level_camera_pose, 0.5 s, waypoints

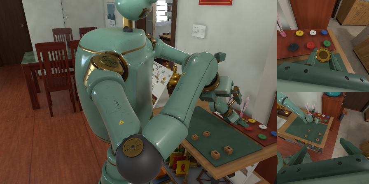R 273 304 613, 55 69 48, 77 -19 -60, 110. L 579 621 944, 82 58 0, 1 0 -100, 36. Base. Camera 720, 0 41 91, 100 1 0
R568576403555569548577481440110 L645655486582558500501500400036 B500500500

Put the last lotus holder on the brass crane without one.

R568576403555569548577480440110 L627646531569557545554500416000
